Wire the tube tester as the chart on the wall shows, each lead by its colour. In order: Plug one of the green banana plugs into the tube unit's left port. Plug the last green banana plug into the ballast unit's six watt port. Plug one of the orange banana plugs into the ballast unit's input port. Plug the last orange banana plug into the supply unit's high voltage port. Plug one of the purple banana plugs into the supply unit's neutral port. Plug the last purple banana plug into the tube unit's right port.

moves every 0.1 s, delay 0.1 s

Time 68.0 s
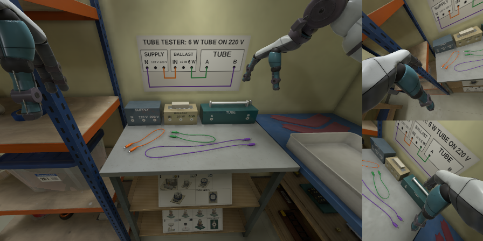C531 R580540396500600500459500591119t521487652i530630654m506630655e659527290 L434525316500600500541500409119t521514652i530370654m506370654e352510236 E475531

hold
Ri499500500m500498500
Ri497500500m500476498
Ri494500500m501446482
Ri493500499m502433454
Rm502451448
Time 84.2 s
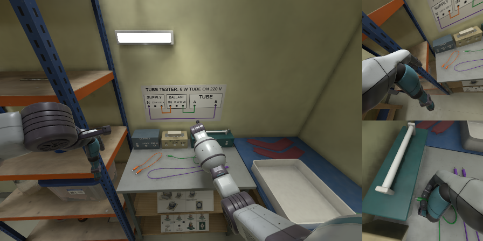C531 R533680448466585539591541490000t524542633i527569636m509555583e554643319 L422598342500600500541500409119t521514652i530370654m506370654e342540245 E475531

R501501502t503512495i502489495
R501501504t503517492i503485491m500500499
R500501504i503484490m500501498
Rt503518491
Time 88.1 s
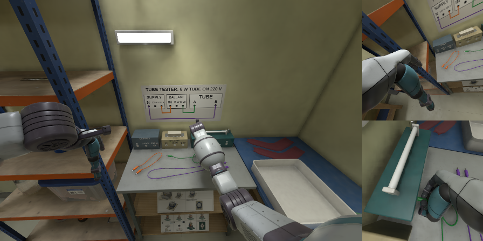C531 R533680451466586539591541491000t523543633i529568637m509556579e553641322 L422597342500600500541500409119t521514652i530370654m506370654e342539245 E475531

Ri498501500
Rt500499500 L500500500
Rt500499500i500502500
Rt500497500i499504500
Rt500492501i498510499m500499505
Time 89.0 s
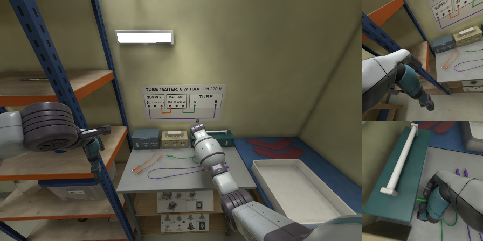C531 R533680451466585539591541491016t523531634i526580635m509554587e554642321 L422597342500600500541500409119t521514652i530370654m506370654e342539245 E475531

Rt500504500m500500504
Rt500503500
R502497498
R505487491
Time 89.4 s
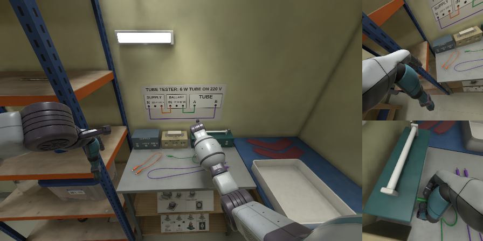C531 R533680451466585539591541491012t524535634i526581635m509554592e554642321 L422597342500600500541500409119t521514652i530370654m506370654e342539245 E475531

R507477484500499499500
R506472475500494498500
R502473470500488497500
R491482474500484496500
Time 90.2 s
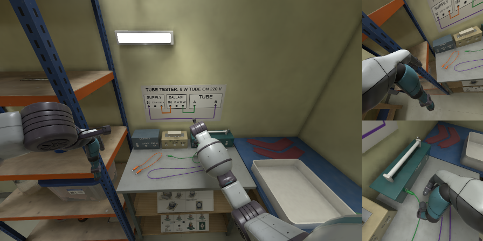C531 R528666435464588531593532518012t524536633i526581635m509554593e564647312 L422597342500600500541500409119t521514652i530370654m506370654e342539245 E475531

R477498497503482496500
R478499497503481496500
R478500497503482497500
R478501498503482497500e511498500
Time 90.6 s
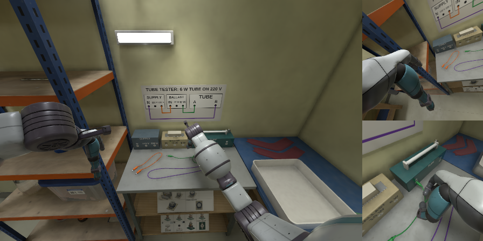C531 R518666433463590523586524544012t524536633i526581635m509554593e567647312 L422597342500600500541500409119t521514652i530370654m506370654e342539245 E475531

R478501499504482497500
R479501500504482497500
R479502499504482498500
R479501499505482499500
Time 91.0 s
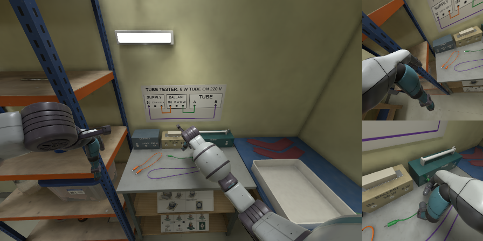C531 R508666432462591517572517567012t524536633i526581635m509554593e571646312 L422597342500600500541500409119t521514652i530370654m506370654e342539245 E475531

R478502499505482499500
R476504500505482499500
R475506500505481499500
R475510499505482499500e508497502
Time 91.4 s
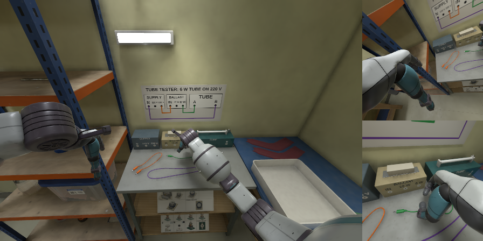C531 R498667432461591513552510585012t524536633i526581635m509554593e574646312 L422597342500600500541500409119t521514652i530370654m506370654e342539245 E475531

R477514499505483500500
R480518500504484501500
R483521501504486501500
R488524501503490501500
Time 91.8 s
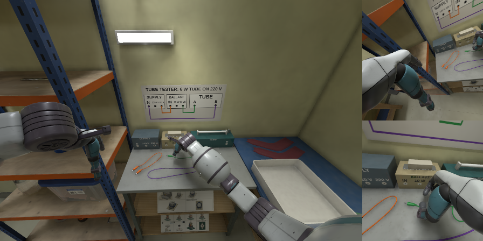C531 R488673431460591509528503596012t524536633i526581635m509554593e576644313 L422597342500600500541500409119t521514652i530370654m506370654e342539245 E475531

R494524500502494501500
R497515499
hold
hold
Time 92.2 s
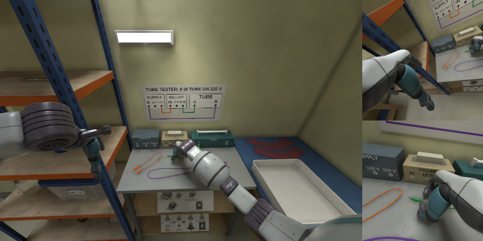C531 R485682431459591507517500598012t524536633i526581635m509554593e576645312 L422597342500600500541500409119t521514652i530370654m506370654e342539245 E475531

hold
R492503504
R485505508500499500500
R487508507
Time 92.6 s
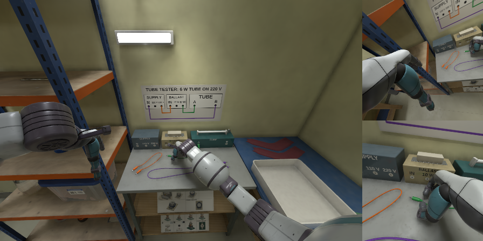C531 R483682432459591507518500598012t524536633i526581635m509554593e575645312 L422597342500600500541500409119t521514652i530370654m506370654e342539245 E475531

R494509504
R498510501
R500508500
R501506500
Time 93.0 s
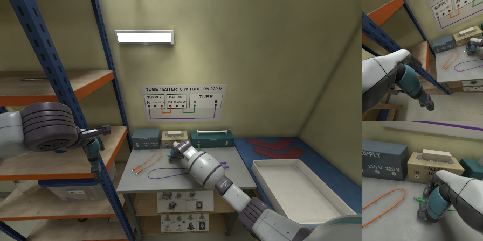C531 R480686434459591507517500599012t524536633i526581635m509554593e571645313 L422598342500600500541500409119t521514652i530370654m506370654e343539245 E475531

R500505500
hold
hold
Ri500498500
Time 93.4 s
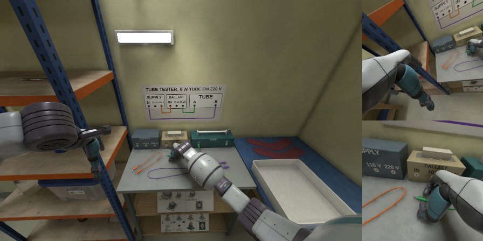C531 R480688434459591507517500599012t524536633i526581635m509554593e570646313 L422597342500600500541500409119t521514652i530370654m506370654e342539245 E475531

Rt500503500i501495500
hold
Rt500503500i501495500
Rt500502500i500495500
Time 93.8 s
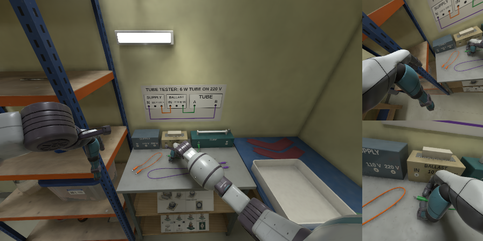C531 R480688434459591507517500599007t524538633i527577635m509554593e570646313 L422597342500600500541500409119t521514652i530370654m506370654e342539245 E475531

Rt500502500i500495500
Rt500503500i501495500
Rt500504500i501495500
Rt500504500i501495500
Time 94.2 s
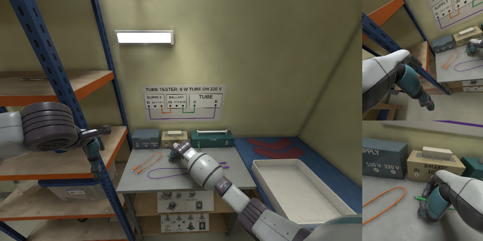C531 R480688434459591507517500599002t525540633i527571636m509554593e570646313 L422597342500600500541500409119t521514652i530370654m506370654e342539245 E475531

Rt500500499i500499499
Rt500502499i500498498m500500499
Rt500504498i500496497m500499496
Rt500505498
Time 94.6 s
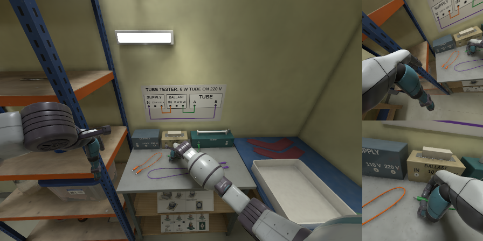C531 R480688434459591507517500599000t524541633i527570635m509554592e570646313 L422597342500600500541500409119t521514652i530370654m506370654e342539245 E475531

Rt500506498i501495498m500500496
Ri501495498m500500496
Rt501504499m500500496
Rt501502499i501497499m500500496
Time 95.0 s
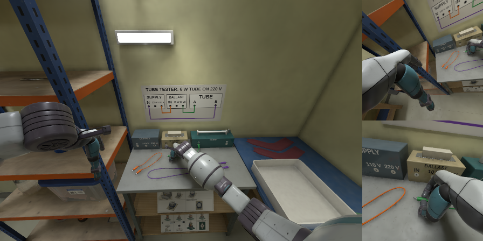C531 R480688434459591507517500599000t524542633i527569635m509554587e570646313 L422597342500600500541500409119t521514652i530370654m506370654e342539245 E475531

R500499500i500498499m500500497
R501493500m500501498
R502485500
R504482499498505501500m500501500e503498502
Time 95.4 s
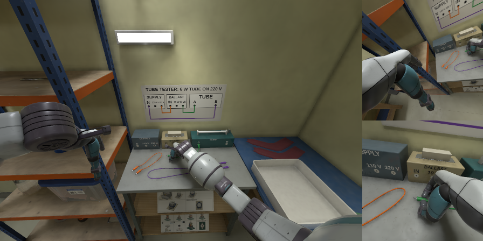C531 R480686434459591507517500599000t524542633i527569635m509554583e571646313 L422597342500600500541500409119t521514652i530370654m506370654e342539245 E475531

R506483497497511501500
R508486496496514500500
R509487496495516500500t501503499i501497499
R511489496494517501500t501504499m500501499
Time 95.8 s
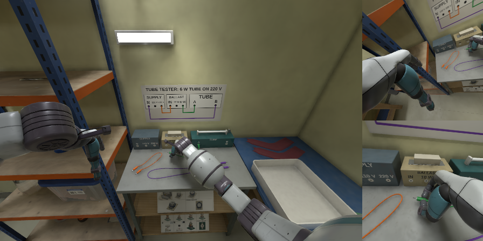C531 R483679433459591510533505594000t524542633i527569635m509555583e570646312 L422597342500600500541500409119t521514652i530370654m506370654e342539245 E475531

R512491496494518501500i501496498m500501497
R512494496495518501500t500505498i500495497
R510495496495518501500m500500497
R510496495495518502500e488502498
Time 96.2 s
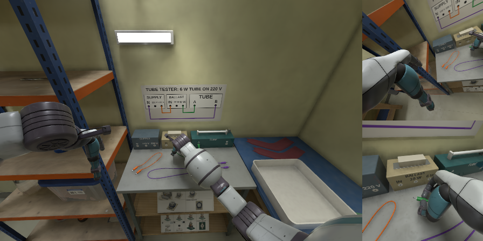C531 R488675431459590514556513582000t524542633i527569635m509556580e565648311 L422597342500600500541500409119t521514652i530370654m506370654e342539245 E475531

R511497496496518502500t501506498i501494498
R512498497496518502500
R512498499495518503500
R511497501495517503500
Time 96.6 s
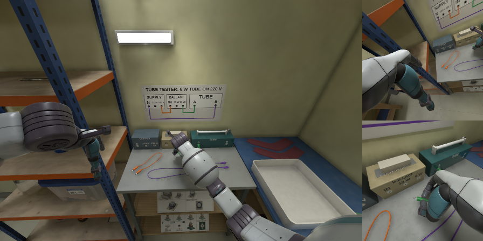C531 R493674430459589519575521563000t524542633i527568636m509555579e559650309 L422598342500600500541500409119t521514652i530370654m506370654e342539245 E475531

R511499502496517503500
R510502503497518503500
R510503505497518503500
R509503507497518504500
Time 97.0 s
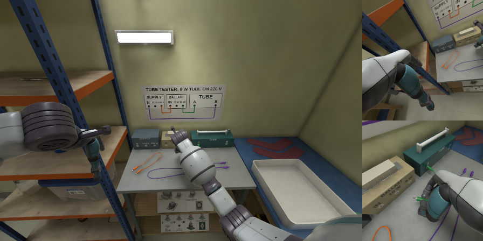C531 R498674431460588525587529540000t524542633i527568636m509555579e552650309 L422597342500600500541500409119t521514652i530370654m506370654e342539245 E475531

R508505508497518504500e486496507
R507507509498517504500e493493511
R506508511498517504500e497491513
R505505513499516504500e493490513
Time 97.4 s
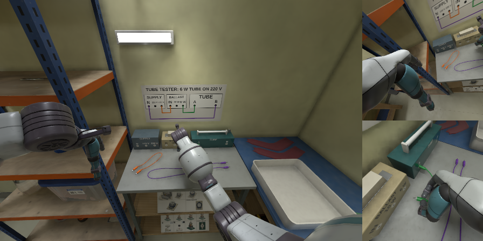C531 R502676435461586532592536515000t524542633i527568636m509555579e547649312 L422597342500600500541500409119t521514652i530370654m506370654e342540245 E475531

R503507514499513503500e489491511
R500506516500509502500e495490514
R500506516500505501500t501505498i501495497e503488516
R502504510500503501500t501506498e504492511
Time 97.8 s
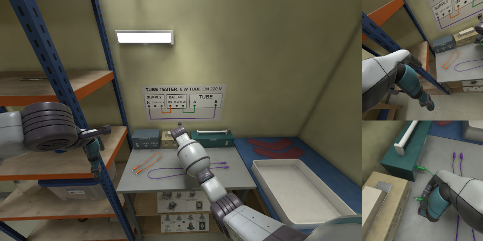C531 R503679442463585538592540498000t524542633i527568636m509555579e544644318 L422597342500600500541500409119t521514652i530370654m506370654e343539245 E475531

hold
R500500500t501505498
Rt501503498i501497498
Rt501503499m500500502
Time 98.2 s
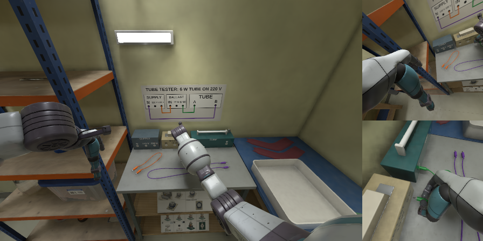C531 R503679444463585539591541497000t524542633i527568636m509555579e545642320 L422597342500600500541500409119t521514652i530370654m506370654e342540245 E475531

R500500502m500500503
R500500504m500500503
R500499505m500500503
R500500504
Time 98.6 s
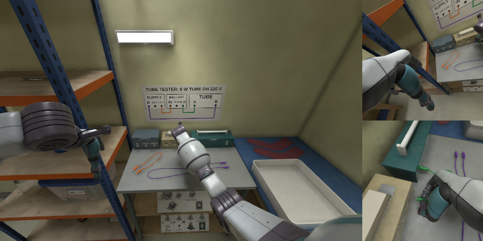C531 R503679445463585539591541497000t525542633i528569636m509555582e545642321 L422597342500600500541500409119t521514652i530370654m506370654e342539245 E475531

R500500503
R500500503
R500500504500501500500
R499501505500502500500
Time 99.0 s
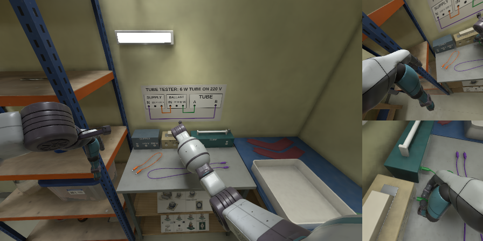C531 R503679446463585539591541497000t525542633i528569636m509555584e544641322 L422597342500600500541500409119t521514652i530370654m506370654e342539245 E475531

hold
hold
Rt501504498m500500499
Ri500496498m500500498
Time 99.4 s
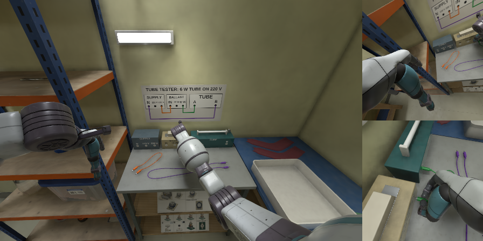C531 R503679447464585539591541495000t524542633i528569636m509555584e543640323 L422597342500600500541500409119t521514652i530370654m506370654e342539245 E475531

R500500501t501506497i501494497
R500500502t502511495i502490494
R500499503t503514493i503487492m500500499
R500499503t503516492i503485491m500500498
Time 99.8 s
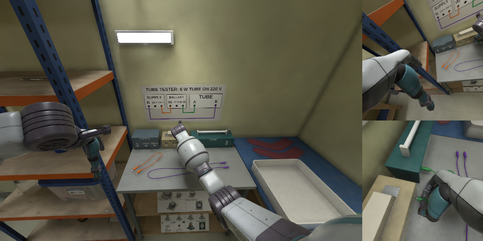C531 R503679448464585539591541495000t524543633i528569636m509555582e543640323 L422597342500600500541500409119t521514652i530370654m506370654e342539245 E475531

R500500503i502484490
Rm500500498
Rt503514493i503485491
R500500501t503516492i503484490
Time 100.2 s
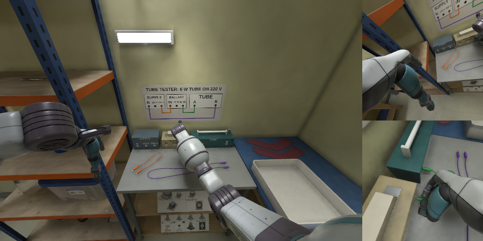C531 R503679448464585539591541495000t524543633i528569636m509555579e542639324 L422597342500600500541500409119t521514652i530370654m506370654e342539245 E475531

hold
hold
R500500503
R500500505
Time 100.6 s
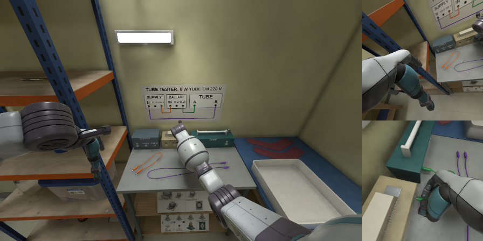C531 R503679448464585539591541495000t524543633i528569636m509555579e542639324 L422597342500600500541500409119t521514652i530370654m506370654e342539245 E475531

R500500507
R500501508
R500501508
R501500508
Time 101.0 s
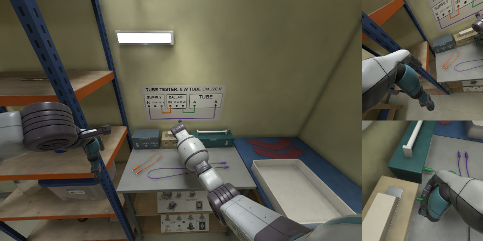C531 R503679450464585539591541495000t523544633i528569636m509555579e542638325 L422597342500600500541500409119t521514652i530370654m506370654e342539245 E475531

R501500508
R501500510
R501500511
R501500511t507515493
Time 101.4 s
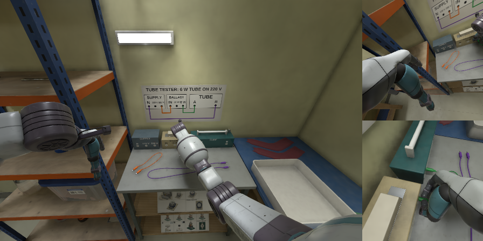C531 R503679452464585539591541495000t521544632i528569636m509555579e541637327 L422597342500600500541500409119t521514652i530370654m506370654e342540246 E475531

R501500511
R500501501t505515493
R501500501
hold
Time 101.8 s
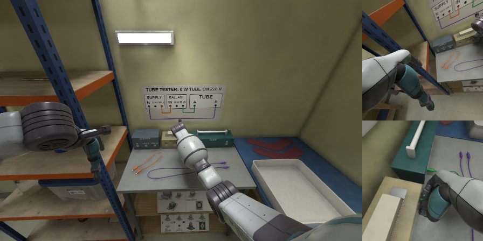C531 R503679452464584540591541495000t522544633i528569636m509555579e541637327 L422597342500600500541500409119t521514652i530370654m506370654e342539245 E475531

hold
hold
hold
R502499500
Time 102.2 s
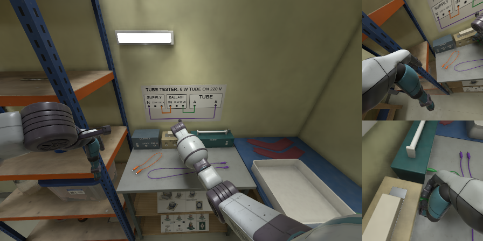C531 R503679452464585539591541495000t522544633i528569636m509555579e541637327 L422597342500600500541500409119t521514652i530370654m506370654e342540245 E475531

R502500499
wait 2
Rt503512494i502488492
Rt501504498i500496498
Rt500499500i499500500
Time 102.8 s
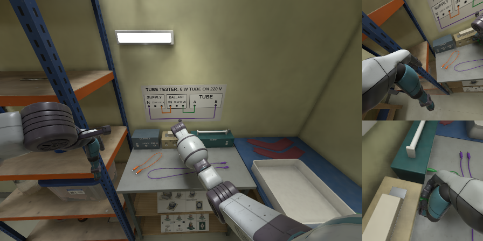C531 R503679452464585539591541495000t522543633i528569636m509555579e541637326 L422597342500600500541500409119t521514652i530370654m506370654e342539245 E475531

Ri499501500
Rt500499500i500502500
Rt500499500
Rt500497500i500504500
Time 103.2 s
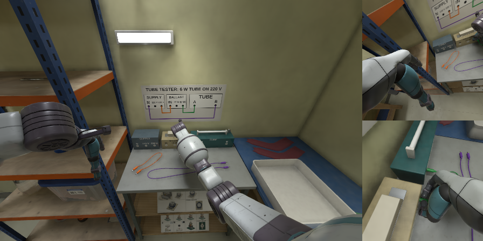C531 R503679452464585539591541495001t522541633i528570636m509555579e541637326 L422597342500600500541500409119t521514652i530370654m506370654e342539245 E475531

Rt501493501i499508500m500499504
Rt502490500i499510499m500500507
Rt502493500i499507499m500500507 L500499500
Rt501499499i499504499m500500508
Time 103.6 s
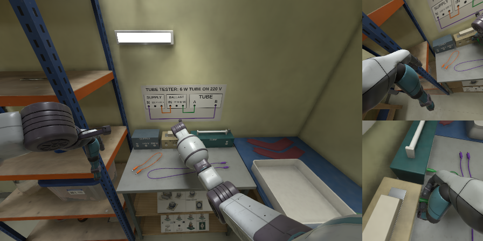C531 R503679452464585539591541495013t523533634i527579636m509555584e541637326 L422597342500600500541500409119t521514652i530370654m506370654e342539245 E475531

Rt500503500i499501500m499500507
hold
Rt500502500m500500503
R500497499
